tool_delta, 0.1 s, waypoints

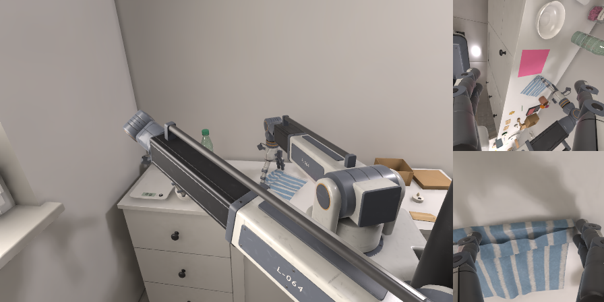R 180 660 1041, 2 100 3, 68 -4 73, 126, tips 0 -76 145, 12 72 146, -12 72 146. L -154 439 728, 29 83 47, -8 -47 88, 126, tips 0 75 145, 12 -74 147, -12 -74 147. Camera 1478, -2 46 89, 100 5 0

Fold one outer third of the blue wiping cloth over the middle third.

R500500500500500499500t500505503i500501500m500501500 L500500500
